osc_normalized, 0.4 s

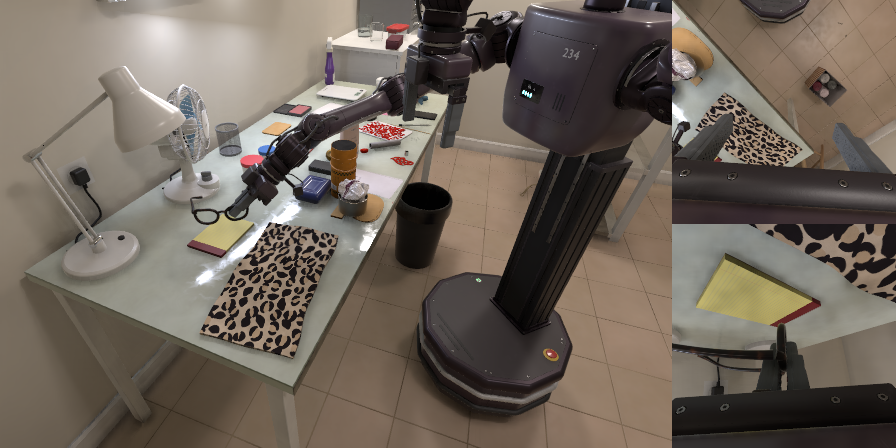R 825 -201 90, 77 1 -64, 0 100 1, 5. L 504 92 377, 0 0 -100, 0 100 0, 110. Camera 878 604 631, -30 -74 -60, -93 37 1

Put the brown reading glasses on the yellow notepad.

[0.083, -0.005, -0.116, 0.000, 0.000, 0.000, 1.00, 0.001, 0.003, 0.000, 0.000, 0.000, 0.000, -1.00]
